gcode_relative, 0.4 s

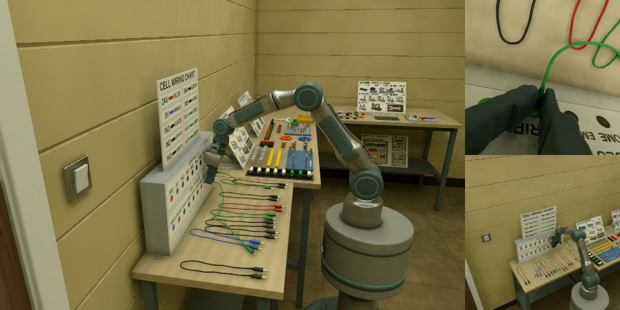R 676 70 91, 22 20 -95, -16 97 17, 8. Base. Camera 124 1365 716, 30 -89 -34, -95 -32 0

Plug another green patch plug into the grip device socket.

G91 G1 X0.0 Y0.0 Z0.0 A0.0 B0.0 C0.0 S22.9
